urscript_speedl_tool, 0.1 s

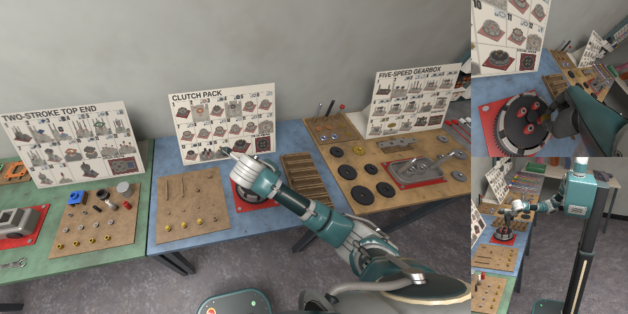R 92 625 367, 0 100 2, 70 -1 71, 0, tips 14 36 124, 16 58 125, 7 45 63, -10 43 56, -22 42 50. Base. Head -11 53. Camera 1529, 0 80 60, 100 0 0

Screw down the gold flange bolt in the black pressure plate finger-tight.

speedl(in_tool([0.000, 0.000, 0.000, 0.00, 0.00, 0.00]), a=5)
rq_move(254)
set_thumb([0.000, 0.000, 0.000])
set_index([0.000, 0.000, 0.000])
set_middle([0.000, 0.000, 0.000])
set_ring([0.000, 0.000, 0.000])
set_little([0.000, 0.000, 0.000])
set_base([0.000, 0.000, 0.00])
set_head([0.00, 0.00])
